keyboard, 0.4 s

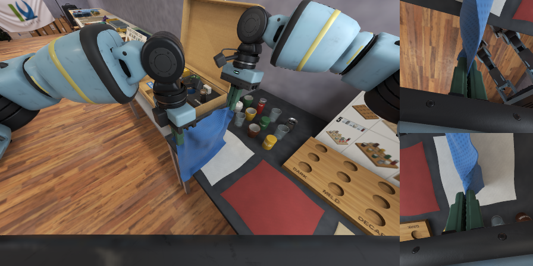R 105 276 366, -14 97 -20, -62 7 78, 3. L -60 295 234, 1 100 -10, 62 -8 -78, 2. Base. Head 0 49. Camera 1320, 0 75 66, 100 0 0

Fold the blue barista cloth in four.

R> a15 f23 w20 l1 z3 L> a16 f24 w20 k1 l1 x2
